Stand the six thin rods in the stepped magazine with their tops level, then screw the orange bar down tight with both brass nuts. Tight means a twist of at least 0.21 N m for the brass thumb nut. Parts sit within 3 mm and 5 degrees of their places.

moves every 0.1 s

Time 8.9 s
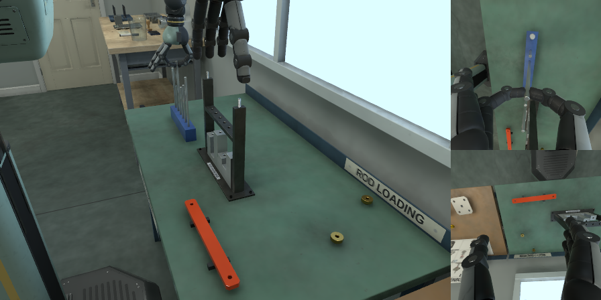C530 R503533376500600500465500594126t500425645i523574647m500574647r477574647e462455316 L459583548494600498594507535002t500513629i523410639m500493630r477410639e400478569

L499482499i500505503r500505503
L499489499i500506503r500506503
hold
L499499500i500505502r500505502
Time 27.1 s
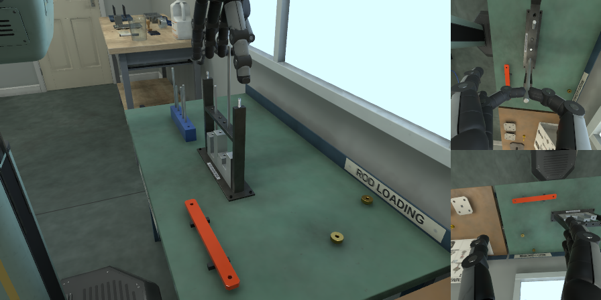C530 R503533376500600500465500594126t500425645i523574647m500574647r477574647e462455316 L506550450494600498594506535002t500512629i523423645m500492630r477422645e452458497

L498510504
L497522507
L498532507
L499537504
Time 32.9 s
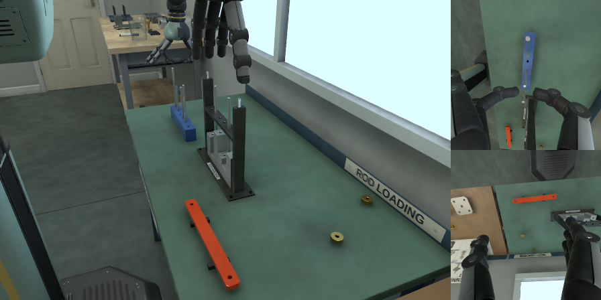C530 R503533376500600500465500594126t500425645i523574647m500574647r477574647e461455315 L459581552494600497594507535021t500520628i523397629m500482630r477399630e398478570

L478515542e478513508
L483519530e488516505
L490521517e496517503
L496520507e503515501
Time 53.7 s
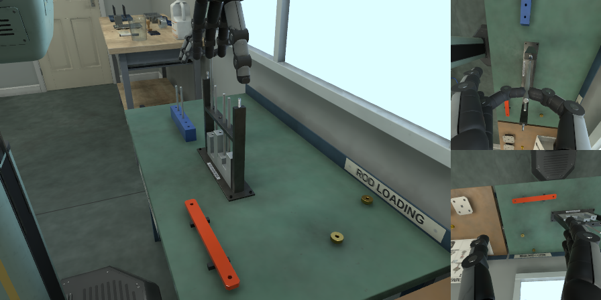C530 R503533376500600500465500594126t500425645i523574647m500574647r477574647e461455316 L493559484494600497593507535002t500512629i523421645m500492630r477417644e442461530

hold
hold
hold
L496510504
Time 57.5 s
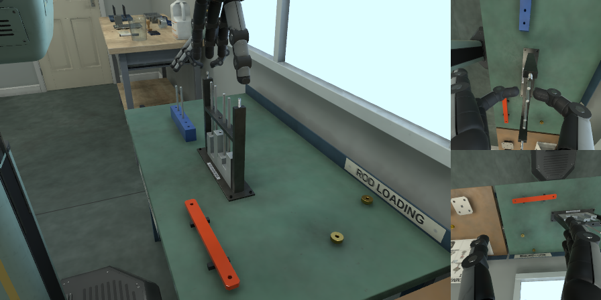C530 R503533375500600500465500594126t500425645i523574647m500574647r477574647e461455315 L489568493494600497593507535020t500520629i523402633m500482631r477401632e441466536

L474504543e475498529
L474512544i500497497r500498498
L474518542i500496497
L475522539r500498498
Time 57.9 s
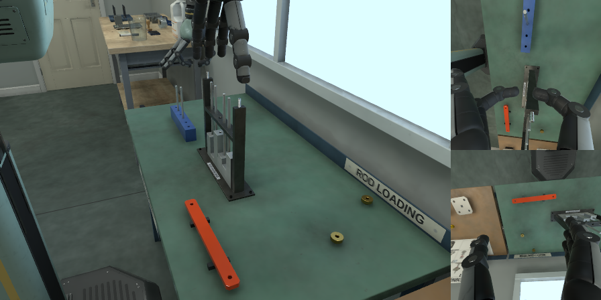C530 R503533376500600500465500594126t500425645i523574647m500574647r477574647e462455316 L478574512494600497593507535020t500520629i523399631m500482631r477400631e429467550

L476524536r500497497
L476526536i500499499e478523523
L476527536e477524522
L476528536e475525521
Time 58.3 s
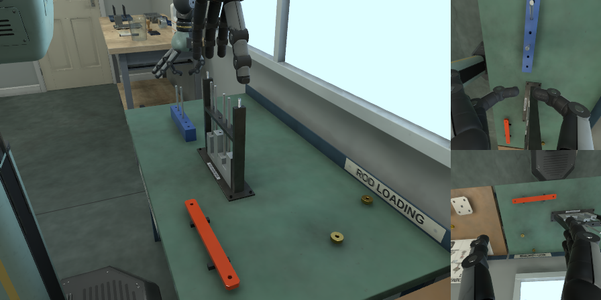C530 R503533376500600500465500594126t500425645i523574647m500574647r477574647e461455315 L469586527493600497593507535020t500520629i523397629m500482631r477400631e418476560

L479527533e477525518
L482527528e482522513
L488525519e491521507
L493523510e496523504
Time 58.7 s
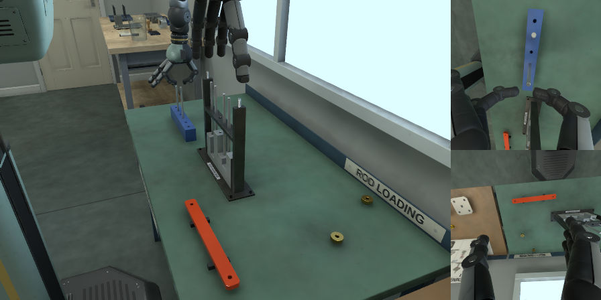C530 R503533376500600500465500594126t500425645i523574647m500574647r477574647e461455315 L462597538493600497593507535020t500520629i523397629m500482631r477400631e410486567

L497521503
L499519500
L500510500
hold
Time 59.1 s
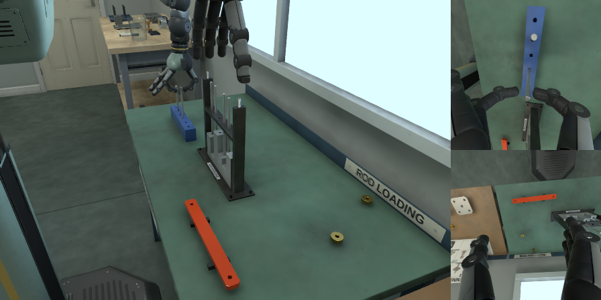C530 R503533376500600500465500594126t500425645i523574647m500574647r477574647e461455316 L462604539493600497593507535020t500520629i523397629m500482631r477400631e411492567

hold
hold
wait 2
L500499499
L501499498
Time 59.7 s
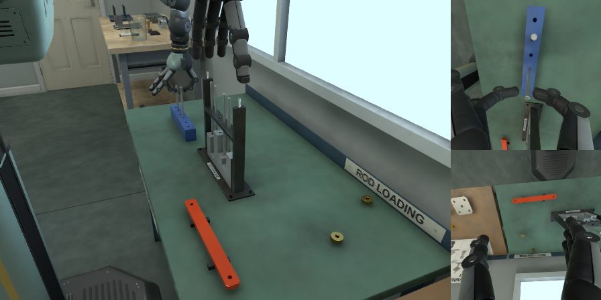C530 R503533376500600500465500594126t500425645i523574647m500574647r477574647e461455316 L462604539494600497593507535020t500520629i523397629m500482631r477400631e411492567

L500500499
hold
hold
Lt500498500m500502500r500498498
L500501501501501500500t500495500m500505500
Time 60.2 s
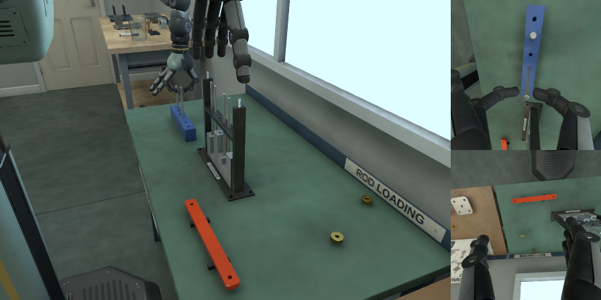C530 R503533376500600500465500594126t500425645i523574647m500574647r477574647e461455316 L463604538494600497593507535019t500519629i523397629m500482631r477400631e411492567

Lm500505500
Lt500496500m500505500
L499500500t500497500m500505500
Lt500497500m500505500
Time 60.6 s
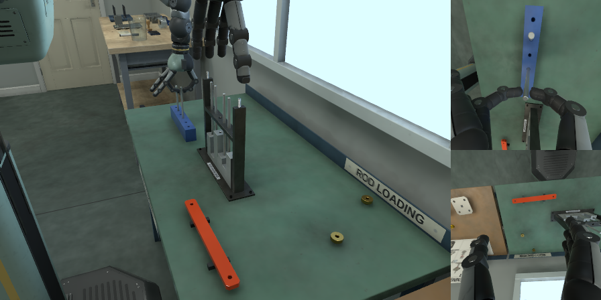C530 R503533376500600500465500594126t500425645i523574647m500574647r477574647e461455316 L463605539493600498594507535009t500515629i523397629m500488631r477400632e412492566

Lt500496500m500505500
Lt500499500m500503500
Lt500495496i500503502m500510494r500498498
Lt500489492i500506505m500519486r500501501
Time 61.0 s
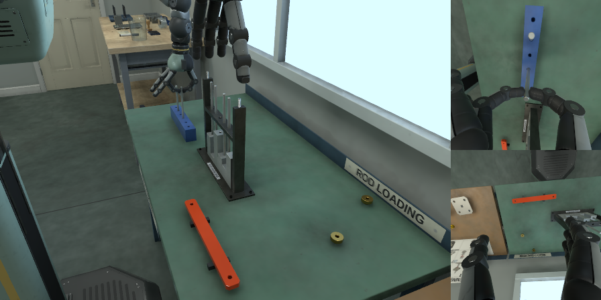C530 R503533376500600500465500594126t500425645i523574647m500574647r477574647e461455316 L463605539493600498594507535003t500513629i523399631m500492630r477401632e412492566

Lt500485488i500506505m500524479r500504503
L499497500t500485489i500506505m500523481r500506505
L499489500t500484489i500506505m500525481r500506505
L499479500i500507505r500507505
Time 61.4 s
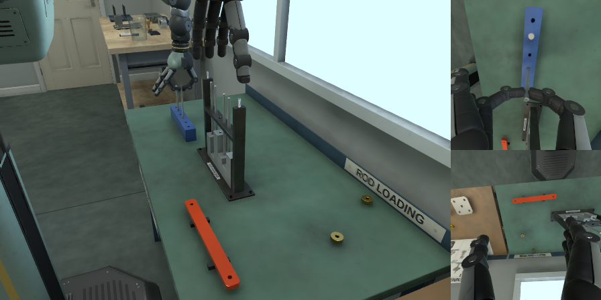C530 R503533376500600500465500594126t500425645i523574647m500574647r477574647e461455316 L463602539494600498594507535002t500512628i523406636m500492630r477407637e411491567

L498468499i500507504r500504503
L498460498i500507504r500502501
L499456497i500507504
L502458493i500507504e498479498
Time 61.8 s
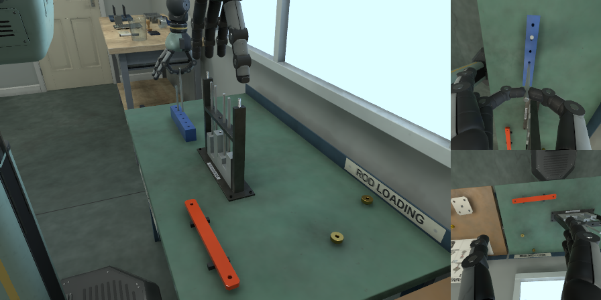C530 R503533376500600500465500594126t500425645i523574647m500574647r477574647e461455316 L463585538494600498594506535002t500512629i523415642m500492630r477412640e407484568

L508468479i500507504r500503502e511482493
L514479463r500505503e527488486
L517487454e534492482
L518490450r500502501e537488477
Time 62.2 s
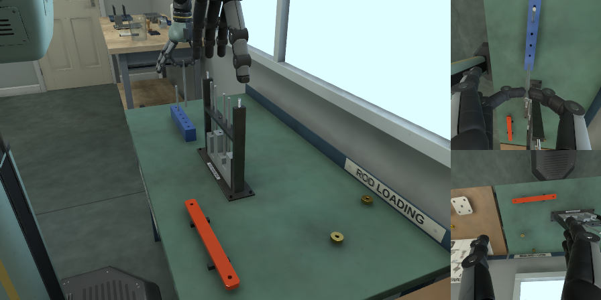C530 R503533376500600500465500594126t500425645i523574647m500574647r477574647e462455316 L469576522494600498594507535002t500512629i523421645m500492630r477416643e415478563

L517490451e537483472
L517489451i500501500r500501500e535487472
L518489451e534491470
L518489452499500500500i500501500m500525480r500502501
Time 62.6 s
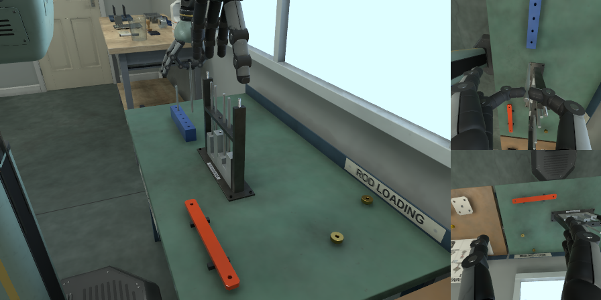C530 R503533376500600500465500594126t500425645i523574647m500574647r477574647e461455316 L477572500493600499594507535002t500512629i523422645m500492630r477417643e431472550

L518489452r500504502
L516490450
L516489449e528490459
L516489450e524484456
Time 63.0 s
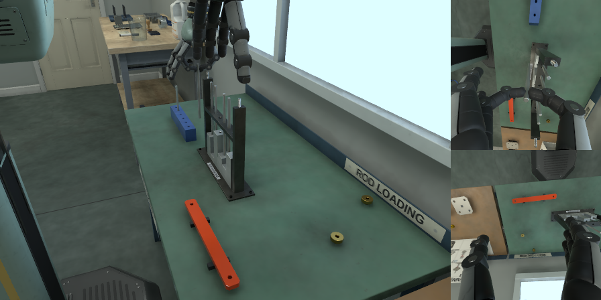C530 R503533376500600500465500594126t500425645i523574647m500574647r477574647e461455316 L485568478493600498594507535002t500512629i523422645m500492630r477420645e443469534

L517489453e521489457
L517490453e520497457
L517490453e518499456
L517490455
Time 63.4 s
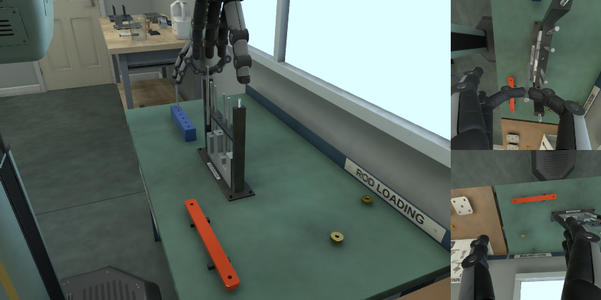C530 R503533376500600500465500594126t500425645i523574647m500574647r477574647e461455316 L493564457493600498594507535002t500512629i523422645m500492630r477421645e452466515

L519489456
L520491462
L522494477
L524496492
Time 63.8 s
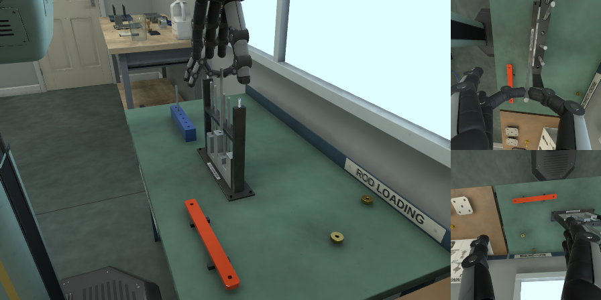C530 R503533375500600500465500594126t500425645i523574647m500574647r477574647e462455316 L502561442493600498594507535002t500512629i523422645m500492630r477421645e456467496

L522498502
L518499505
L509500505
hold
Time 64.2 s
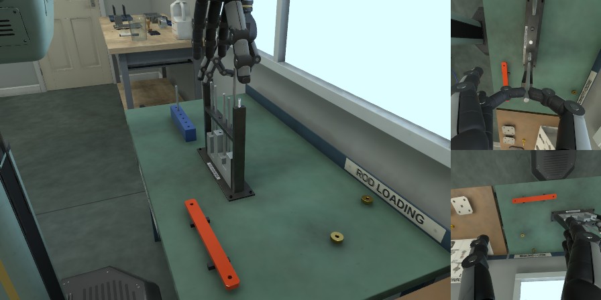C530 R503533376500600500465500594126t500425645i523574647m500574647r477574647e462455316 L509561444493600498594507535002t500512629i523422645m500492630r477421645e457468491

hold
L498498500
hold
L499500500
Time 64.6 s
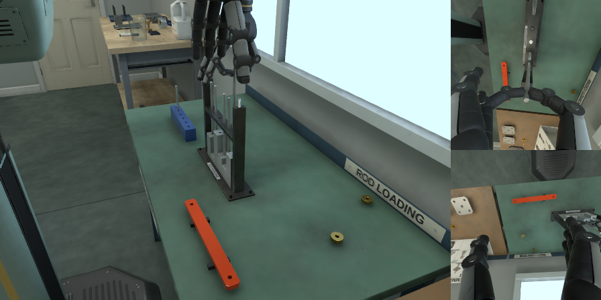C530 R503533376500600500465500594126t500425645i523574647m500574647r477574647e461455316 L509561443493600498594507535002t500512629i523422645m500492630r477421645e457468491

L500501499
L500501497
L499501497
L498502498
